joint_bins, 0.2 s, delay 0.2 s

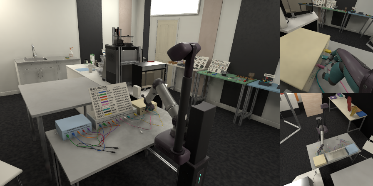R joints 10 58 -9 77 113 -25 -36, 701 -259 62, 48 0 -88, 2 -100 0, 3, tips 16 32 107, 19 56 109, 7 45 63, -10 43 56, -22 41 50. Torso joints 704. Base. Camera -609 924 901, 73 -59 -34, -62 -79 4

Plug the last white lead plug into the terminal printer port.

99 136 75 135 140 179 125 23 128 128 128 128 128 128 128 128 130 128 127 131 128 128 130 128 128 128 128
